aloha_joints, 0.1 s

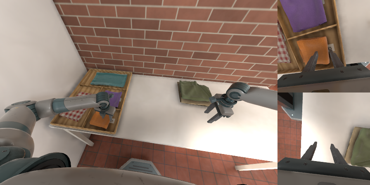R joints 85 67 -109 114 78 -69 -41, 497 -408 961, 0 0 -100, 100 0 0, 60. L joints 44 52 -75 120 50 -92 61, 440 299 859, 1 15 -99, -11 -98 -15, 51. Torso joints 856. Base. Head 8 50. Camera 131 10 1577, 63 9 -77, 14 -99 0
[0.760, 0.902, -1.314, 2.101, 0.876, -1.608, 1.058, 0.40, 1.487, 1.173, -1.900, 1.983, 1.365, -1.212, -0.714, 0.47, 0.856, 0.000, 0.000, 0.000, 0.138, 0.872]

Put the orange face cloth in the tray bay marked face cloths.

[0.751, 0.894, -1.319, 2.084, 0.863, -1.595, 1.054, 0.40, 1.487, 1.173, -1.900, 1.983, 1.365, -1.212, -0.714, 0.47, 0.856, 0.000, 0.000, 0.000, 0.137, 0.872]
